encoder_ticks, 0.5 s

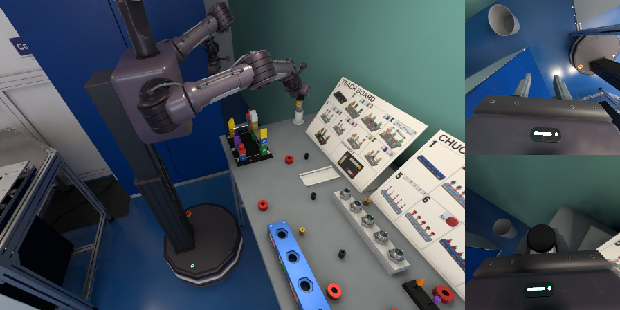R joints 100 -6 -124 57 -25 2 -52, 700 152 155, 55 44 -71, 63 -78 0, 41. L joints 114 3 107 108 65 17 -48, 322 534 142, -1 0 -100, -43 -90 0, 46. Torso joints 797. Base. Camera 180 -795 707, 10 74 -66, 97 -22 -11
3187,1985,634,2700,1759,2066,1451,41,3346,2088,3264,3281,2786,2247,1504,46,797,0,0,2048

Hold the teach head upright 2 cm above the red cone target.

3216,1994,648,2719,1740,2075,1457,1,3346,2088,3264,3281,2786,2246,1503,46,797,0,0,2048
